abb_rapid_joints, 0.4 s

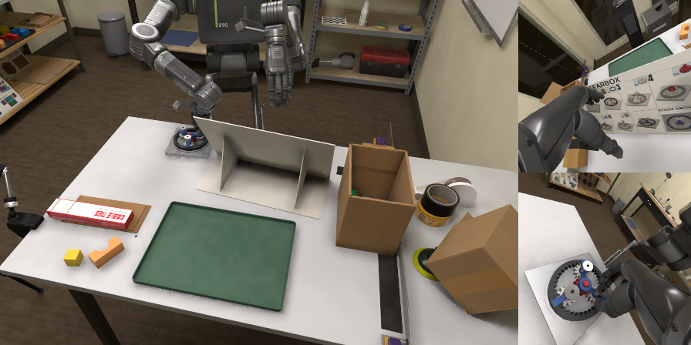R joints 88 20 -106 69 111 -103 -149, 450 -156 66, 0 0 -100, -95 -30 0, 29, tips 14 25 124, 23 69 125, 6 68 125, -10 40 66, -21 39 59. L joints 70 -1 -22 79 10 -107 23, 621 83 305, 0 0 -100, -100 0 0, 96, tips 15 12 123, 21 -106 124, 4 -106 125, -13 -107 122, -28 -104 102. Torso joints 259. Base. Camera 1589 -77 871, -73 10 -67, 11 99 2
T_ROB_R: MoveAbsJ [88.1,19.6,-106.1,68.7,110.6,-103.1,-149.1], vmax, fine, tool0;
T_ROB_R: g_MoveTo 28.6;
T_ROB_R: Set_thumb [14.5,24.8,124.2];
T_ROB_R: Set_index [23.3,68.6,125.0];
T_ROB_R: Set_middle [6.2,68.2,125.4];
T_ROB_R: Set_ring [-9.7,40.4,65.8];
T_ROB_R: Set_little [-21.3,38.7,59.2];
T_ROB_L: MoveAbsJ [70.2,-1.0,-22.1,79.3,10.3,-106.8,23.0], vmax, fine, tool0;
T_ROB_L: g_MoveTo 96.0;
T_ROB_L: Set_thumb [15.0,12.0,123.1];
T_ROB_L: Set_index [21.1,-105.7,124.2];
T_ROB_L: Set_middle [4.0,-106.2,125.3];
T_ROB_L: Set_ring [-12.5,-106.9,121.5];
T_ROB_L: Set_little [-28.1,-104.4,102.2];
Set_torso [259.5];
Set_base [0.0,0.0,0.0];

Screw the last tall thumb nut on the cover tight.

T_ROB_R: MoveAbsJ [87.6,20.8,-105.0,68.2,112.3,-101.9,-144.4], vmax, fine, tool0;
T_ROB_R: g_MoveTo 19.2;
T_ROB_R: Set_thumb [15.4,28.4,124.3];
T_ROB_R: Set_index [23.3,63.4,125.0];
T_ROB_R: Set_middle [6.2,61.5,125.4];
T_ROB_R: Set_ring [-9.8,40.3,65.1];
T_ROB_R: Set_little [-20.8,38.8,58.9];
Set_base [-0.1,0.1,0.0];
